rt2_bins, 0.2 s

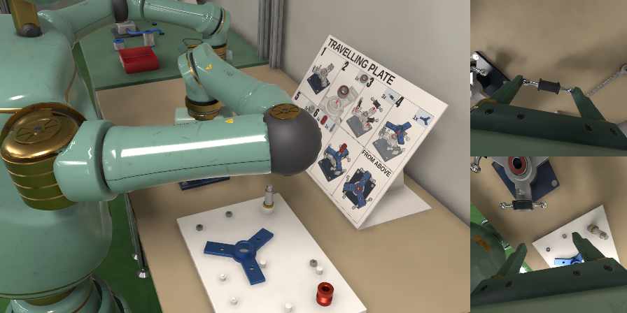R 360 -70 109, 1 1 -100, 94 -34 0, 90. L 499 238 90, 0 0 -100, 81 58 0, 99. Base. Camera 107 -796 640, 33 76 -56, 92 -40 0

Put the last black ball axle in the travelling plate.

0 130 111 127 127 128 139 56 125 116 131 128 128 151 34 128 128 128
